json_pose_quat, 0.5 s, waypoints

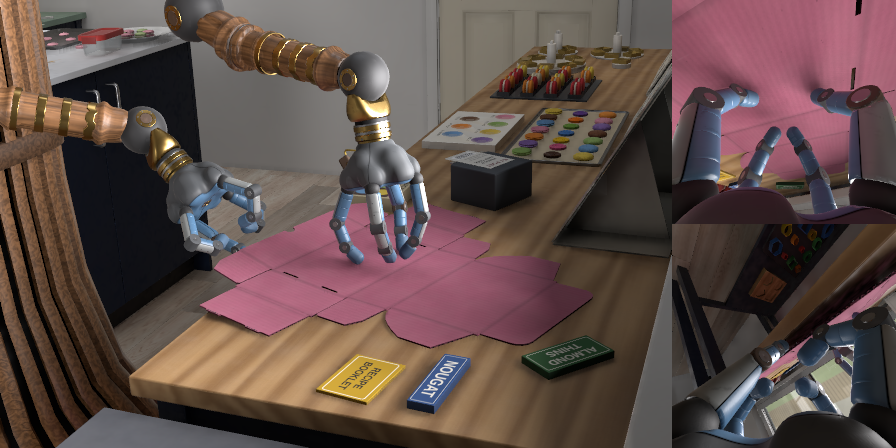R 473 -13 825, 73 -11 -67, 66 -10 74, 18, tips 0 -3 181, 35 0 132, 0 34 132, -34 0 132. L 714 33 835, 20 -14 -97, -10 98 -17, 63, tips 0 63 180, 60 0 178, 0 -20 179, -19 0 179. Base. Camera 1228 -1335 1411, -38 86 -34, 92 39 -5
{"right": {"position": [0.473, -0.013, 0.825], "rotation": [0.307, 0.691, 0.598, 0.265], "gripper": 0.018, "thumb": [0.000, -0.003, 0.181], "index": [0.035, 0.000, 0.132], "middle": [0.000, 0.034, 0.132], "ring": [-0.034, 0.000, 0.132]}, "left": {"position": [0.714, 0.033, 0.835], "rotation": [0.094, -0.058, 0.991, -0.078], "gripper": 0.063, "thumb": [0.000, 0.063, 0.180], "index": [0.060, 0.000, 0.178], "middle": [0.000, -0.020, 0.179], "ring": [-0.019, 0.000, 0.179]}, "base": [0.000, 0.000, 0.000]}

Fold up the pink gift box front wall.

{"right": {"position": [0.490, -0.017, 0.850], "rotation": [0.308, 0.691, 0.598, 0.265], "gripper": 0.004, "thumb": [0.000, 0.004, 0.176]}, "left": {"position": [0.714, 0.032, 0.830], "rotation": [0.098, -0.057, 0.990, -0.086], "gripper": 0.064, "thumb": [0.000, 0.065, 0.180], "index": [0.059, 0.001, 0.180], "middle": [0.000, -0.020, 0.178]}}
